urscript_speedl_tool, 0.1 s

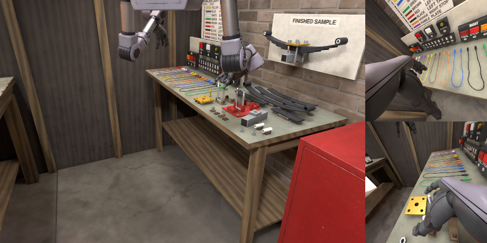R 208 385 1338, -64 70 -30, -35 8 93, 60, tips 14 -5 124, 25 97 125, 5 44 74, -11 40 66, -27 37 59. L -132 211 1640, 0 100 0, -44 0 -90, 96, tips 15 12 123, 26 -105 124, 5 -106 125, -16 -106 122, -40 -102 103. Base. Camera 1353, 0 41 91, 100 1 0

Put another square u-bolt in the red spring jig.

speedl(in_tool([-0.041, 0.000, 0.040, 0.00, 0.00, 0.00]), a=5) # right
rq_move(96) # right
set_thumb([0.000, 0.000, 0.000]) # right
set_index([0.000, 0.000, 0.000]) # right
set_middle([0.000, 0.000, 0.000]) # right
set_ring([0.000, 0.000, 0.000]) # right
set_little([0.000, 0.000, 0.000]) # right
speedl(in_tool([0.000, 0.000, 0.000, 0.00, 0.00, 0.00]), a=5) # left
rq_move(0) # left
set_thumb([0.000, 0.000, 0.000]) # left
set_index([0.000, 0.000, 0.000]) # left
set_middle([0.000, 0.000, 0.000]) # left
set_ring([0.000, 0.000, 0.000]) # left
set_little([0.000, 0.000, 0.000]) # left
set_base([0.000, 0.000, 0.00])
